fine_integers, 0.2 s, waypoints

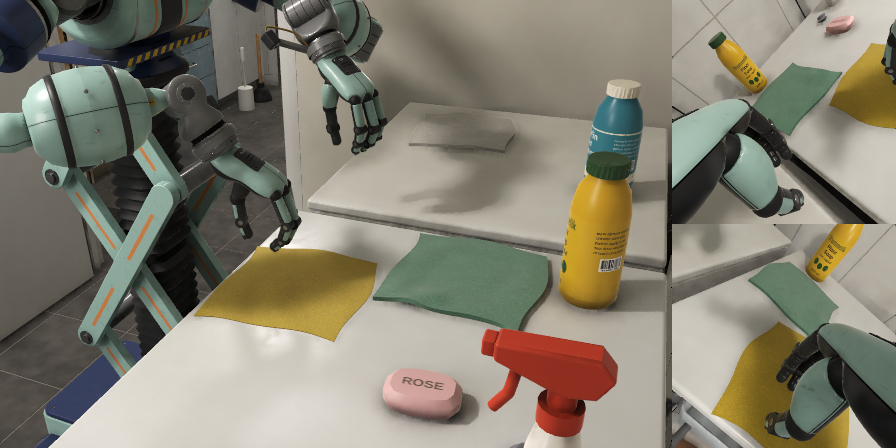R 448 -297 55, -6 0 -100, 99 16 -6, 35, tips 15 23 124, 21 73 126, 4 71 126, -12 72 122. L 493 -84 125, -1 0 -100, -91 40 1, 34, tips 15 -22 124, 21 -71 125, 4 -71 125, -12 -72 122. Camera 898 -1069 526, -35 81 -46, 92 39 -2
44802,-29710,5516,-20125,-23574,640,3461,1508,2260,12437,2120,7298,12591,406,7145,12566,-1243,7194,12170,49251,-8432,12486,17129,-26297,-72,3433,1508,-2188,12441,2095,-7119,12539,414,-7122,12529,-1243,-7190,12160

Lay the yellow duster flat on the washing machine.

43652,-34088,5354,-20037,-23728,419,3404,1500,2270,12437,2122,7222,12592,406,7140,12514,-1245,7190,12173,47375,-12876,10608,17807,-25830,-72,3413,1522,-2173,12442,2092,-7088,12555,414,-7116,12533,-1245,-7184,12164
